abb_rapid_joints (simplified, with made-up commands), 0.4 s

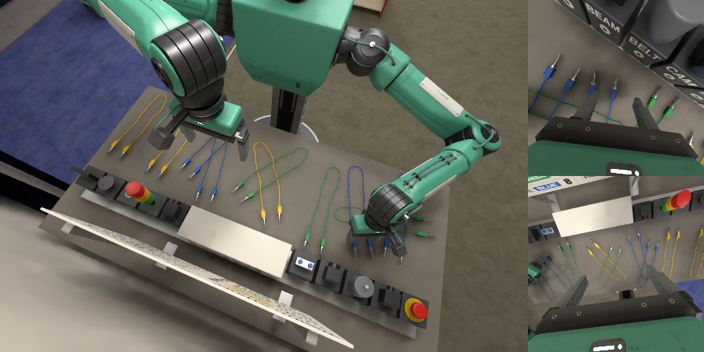R joints 127 11 -100 74 -55 98 -118, 578 9 393, 0 0 -100, 0 -100 0, 110. L joints 58 70 -55 112 68 -90 61, 562 431 80, 24 10 -97, 41 -91 0, 65. Torso joints 568. Base. Camera 784 187 819, -38 -13 -91, -37 93 2
T_ROB_R: MoveAbsJ [126.7,11.3,-100.0,74.4,-54.8,97.7,-117.6], v10, fine, tool0;
T_ROB_R: g_MoveTo 110.0;
T_ROB_L: MoveAbsJ [57.8,69.5,-55.2,111.6,68.1,-90.5,61.0], v10, fine, tool0;
T_ROB_L: g_MoveTo 65.1;
Set_torso [568.2];
Set_base [0.0,0.0,0.0];

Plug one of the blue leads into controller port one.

T_ROB_L: MoveAbsJ [54.9,70.3,-56.1,111.9,66.3,-86.7,60.0], v80, fine, tool0;
T_ROB_L: g_MoveTo 23.6;
